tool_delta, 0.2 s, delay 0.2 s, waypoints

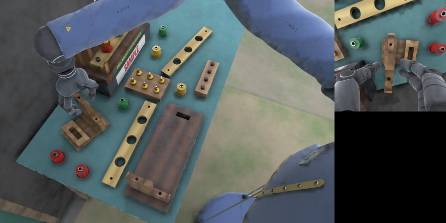R -308 802 502, 0 100 1, -69 0 -73, 48, tips 0 -36 176, 15 34 178, -15 34 178. Base. Camera 944, 2 86 50, 100 -2 0

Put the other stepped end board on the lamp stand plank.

R500500500500500500479t500511501i500489501m500489501
